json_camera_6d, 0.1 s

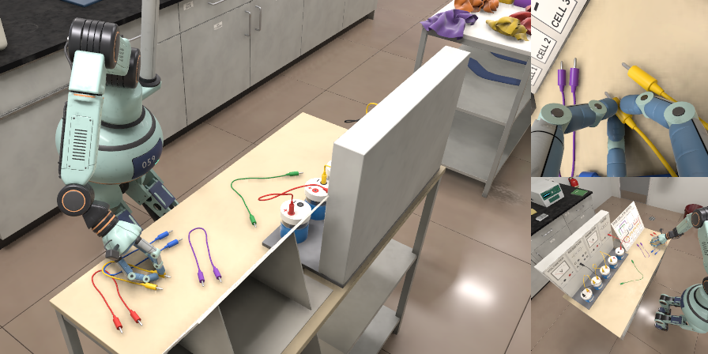R -253 222 1292, 68 70 23, -65 43 62, 8, tips 0 -11 143, 12 3 143, -12 3 144. Base. Camera 984, 2 -79 -61
{"arm": {"position": [-0.253, 0.222, 1.292], "rotation": [-0.338, 0.571, -0.748, -0.650, 0.433, 0.624], "gripper": 0.008, "thumb": [0.000, -0.011, 0.143], "index": [0.012, 0.003, 0.143], "middle": [-0.012, 0.003, 0.144]}, "base": [0.000, 0.000, 0.000]}

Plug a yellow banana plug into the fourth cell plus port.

{"arm": {"position": [-0.253, 0.224, 1.294], "rotation": [-0.339, 0.571, -0.748, -0.651, 0.431, 0.624], "gripper": 0.000, "thumb": [0.000, -0.010, 0.143], "index": [0.006, 0.005, 0.141], "middle": [-0.005, 0.004, 0.141]}, "base": [0.000, 0.000, 0.000]}
